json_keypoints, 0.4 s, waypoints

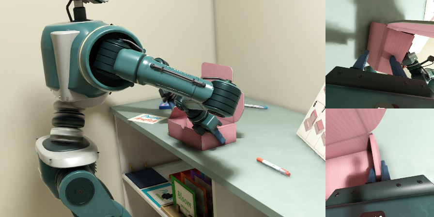R 439 -108 825, 61 6 -79, 9 -100 0, 9. L 406 121 886, 7 -66 -75, 7 -75 66, 60. Base. Camera -323 -1408 1338, 38 89 -25, 91 -41 -8
{"right": {"points": [366.2, -115.1, 919.7, 437.8, -93.7, 824.7, 440.5, -122.5, 824.7]}, "left": {"points": [397.7, 199.2, 976.2, 408.5, 90.7, 912.2, 402.6, 150.4, 859.7]}, "base": [0.0, 0.0, 0.000]}

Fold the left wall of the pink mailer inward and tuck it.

{"right": {"points": [365.3, -114.8, 915.9, 438.1, -98.1, 821.4, 440.0, -118.0, 821.4]}, "left": {"points": [400.6, 172.9, 975.0, 411.2, 71.5, 901.3, 405.4, 131.5, 856.3]}, "base": [-0.1, -0.1, 0.000]}
